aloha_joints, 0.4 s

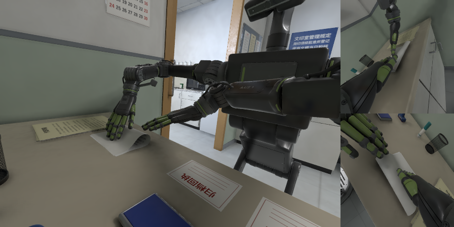R joints -49 95 41 113 91 -62 3, 381 -385 842, -28 -8 -96, 87 40 -29, 30, tips 56 104 75, 26 143 98, 5 154 101, -18 144 98, -40 123 85. L joints 84 2 -99 115 32 -66 80, 335 -192 847, 11 -19 -97, -65 72 -22, 30, tips 56 -104 75, 27 -144 97, 4 -153 102, -18 -145 98, -40 -124 84. Torso joints 327. Camera 700 153 1055, -69 -69 -23, -71 70 6
[1.463, 0.027, -1.732, 1.999, 0.560, -1.149, 1.401, 0.31, 0.056, -0.104, 0.075, 0.027, -0.144, 0.097, 0.004, -0.153, 0.102, -0.018, -0.145, 0.098, -0.040, -0.124, 0.084, -0.853, 1.661, 0.724, 1.971, 1.595, -1.075, 0.049, 0.31, 0.056, 0.104, 0.075, 0.026, 0.143, 0.098, 0.005, 0.154, 0.101, -0.018, 0.144, 0.098, -0.040, 0.123, 0.085, 0.327]

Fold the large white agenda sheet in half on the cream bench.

[1.193, -0.085, -1.700, 1.890, 0.360, -1.294, 1.349, 0.31, 0.056, -0.104, 0.075, 0.027, -0.143, 0.097, 0.004, -0.153, 0.102, -0.017, -0.144, 0.098, -0.040, -0.125, 0.084, -0.856, 1.667, 0.722, 1.972, 1.594, -1.073, 0.055, 0.31, 0.056, 0.104, 0.075, 0.026, 0.144, 0.097, 0.004, 0.153, 0.103, -0.018, 0.144, 0.098, -0.040, 0.122, 0.086, 0.328]
